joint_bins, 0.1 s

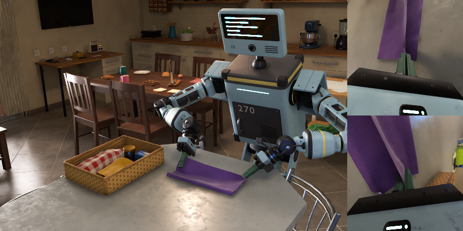R joints 82 42 -79 114 26 -64 -17, 564 -129 928, 72 22 -66, 68 2 74, 2. L joints 77 61 -74 121 60 -37 -38, 488 154 934, 47 -60 -64, -81 -1 -59, 2. Torso joints 457. Base. Camera 1773 805 1685, -74 -59 -32, -62 79 -3

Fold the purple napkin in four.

127 129 128 131 127 127 129 31 127 129 128 130 125 128 130 32 128 128 128 128
